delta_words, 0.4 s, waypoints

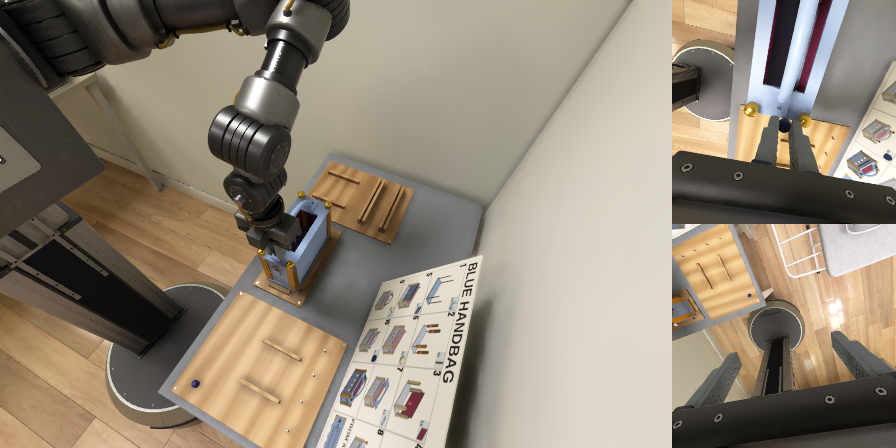R -399 278 5, 0 100 0, -53 0 -85, 110. L -113 557 321, 1 100 -1, 90 -1 -43, 14. Camera 735, 2 82 57, 100 -2 0

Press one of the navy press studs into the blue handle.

R near 1 L left 5 away 9 tipaway 0 close 14
